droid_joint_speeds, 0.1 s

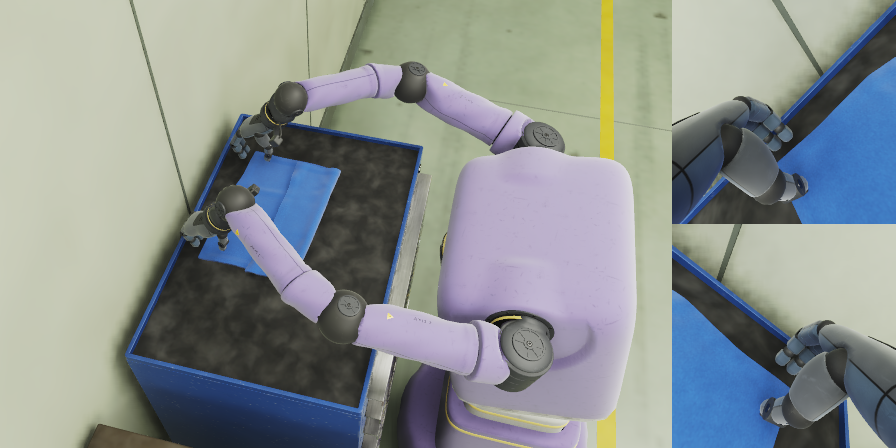R joints 117 19 -92 60 75 -75 49, 729 -150 31, -4 1 -100, 99 -10 -4, 42, tips 17 12 105, 26 69 107, 7 69 107. L joints 115 11 -90 49 78 -71 34, 745 112 30, -5 1 -100, -99 10 5, 42, tips 16 -12 106, 26 -69 107, 7 -69 107. Torso joints 204. Camera 299 835 1160, 14 -59 -80, -97 -24 0

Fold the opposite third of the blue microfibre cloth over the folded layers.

[-0.05, 0.03, -0.01, 0.07, -0.04, 0.04, 0.06, 0.49, 0.000, 0.000, 0.000, 0.000, 0.000, 0.000, 0.000, 0.000, 0.000, -0.06, 0.07, 0.00, 0.14, -0.05, 0.07, 0.10, 0.49, 0.000, 0.000, 0.000, 0.000, 0.000, 0.000, 0.000, 0.000, 0.000, 0.000]
